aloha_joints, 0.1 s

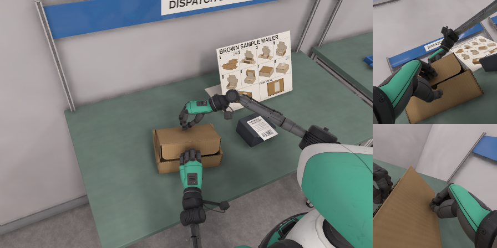R joints 61 29 -51 69 94 -52 -34, 620 -52 993, 6 38 -93, 57 75 34, 0, tips 14 46 122, 21 52 126, 4 49 125, -12 51 122, -28 53 109. L joints -5 12 -24 115 46 -9 -30, 479 -9 971, 67 -52 -53, -51 19 -84, 40, tips 15 -20 124, 21 -74 125, 4 -75 125, -13 -75 121, -28 -77 109. Torso joints 312. Base. Camera 30 397 1834, 53 -41 -74, -54 -84 7
[-0.090, 0.211, -0.411, 2.004, 0.808, -0.155, -0.522, 0.42, 0.015, -0.020, 0.124, 0.021, -0.074, 0.125, 0.004, -0.075, 0.125, -0.013, -0.075, 0.121, -0.028, -0.077, 0.109, 1.066, 0.507, -0.896, 1.207, 1.635, -0.909, -0.592, 0.00, 0.014, 0.046, 0.122, 0.021, 0.052, 0.126, 0.004, 0.049, 0.125, -0.012, 0.051, 0.122, -0.028, 0.053, 0.109, 0.312, 0.000, 0.000, 0.000]

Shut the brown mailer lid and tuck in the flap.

[-0.084, 0.218, -0.417, 1.996, 0.814, -0.148, -0.521, 0.41, 0.015, -0.020, 0.124, 0.021, -0.074, 0.125, 0.004, -0.075, 0.125, -0.012, -0.078, 0.122, -0.028, -0.077, 0.109, 1.058, 0.509, -0.898, 1.211, 1.633, -0.905, -0.594, 0.00, 0.017, 0.063, 0.114, 0.020, 0.038, 0.120, 0.004, 0.045, 0.122, -0.012, 0.050, 0.122, -0.028, 0.053, 0.109, 0.312, 0.000, 0.000, 0.000]
